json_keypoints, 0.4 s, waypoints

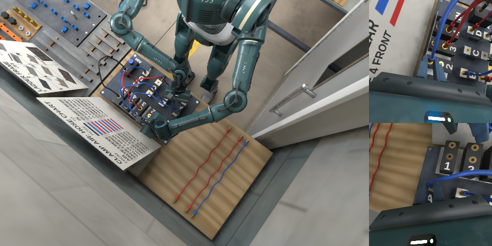R 449 153 87, 57 25 -78, 41 -91 0, 13. L 580 73 103, 4 -62 -79, -100 -7 0, 14. Base. Camera 641 366 1208, -15 -12 -98, -62 79 0
{"right": {"points": [380.8, 122.0, 181.2, 442.0, 167.6, 87.2, 455.5, 137.5, 87.2]}, "left": {"points": [574.7, 146.8, 197.5, 562.8, 71.6, 103.2, 596.8, 74.0, 103.1]}, "base": [0.0, 0.0, 0.000]}

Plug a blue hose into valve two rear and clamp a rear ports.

{"right": {"points": [381.2, 121.9, 182.2, 445.1, 161.4, 88.1, 453.3, 143.1, 88.1]}, "left": {"points": [571.3, 146.2, 195.0, 567.5, 71.6, 100.5, 587.6, 73.3, 100.5]}, "base": [-0.1, 0.1, 0.000]}
